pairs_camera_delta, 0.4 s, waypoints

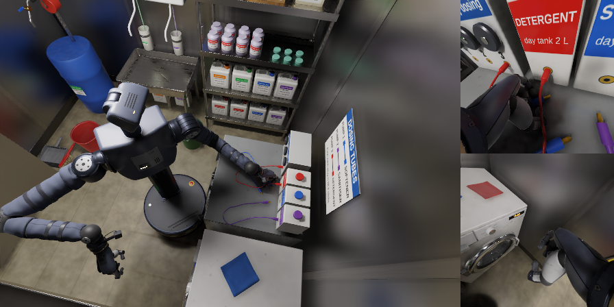R -470 487 992, 21 45 87, 16 86 -48, 17, tips 17 24 106, 17 69 107, 6 44 74, -10 40 66, -22 39 59. L 249 195 1403, 16 77 62, -87 41 -27, 16, tips 17 -25 106, 17 -69 107, 6 -44 74, -10 -40 66, -21 -39 60. Base. Camera 1303, 4 -49 -87

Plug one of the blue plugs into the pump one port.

R: position x=+0 y=+0 z=+0 rotation rx=+0.1 ry=+0.3 rz=+0.5 grip=+1 thumb thumb_x=+0 thumb_y=+1 thumb_z=+1 index index_x=+0 index_y=+0 index_z=+0 middle middle_x=+0 middle_y=+0 middle_z=-1 ring ring_x=+0 ring_y=+1 ring_z=-2 little little_x=+1 little_y=+0 little_z=+0 | L: position x=+0 y=+1 z=+1 grip=-7 thumb thumb_x=+1 thumb_y=-5 thumb_z=+0 index index_x=+1 index_y=+4 index_z=+1 middle middle_x=+0 middle_y=+0 middle_z=+0 ring ring_x=-1 ring_y=+0 ring_z=+0 little little_x=+0 little_y=+0 little_z=+1 | base forward=+0 left=+0 turn_left=+0.0
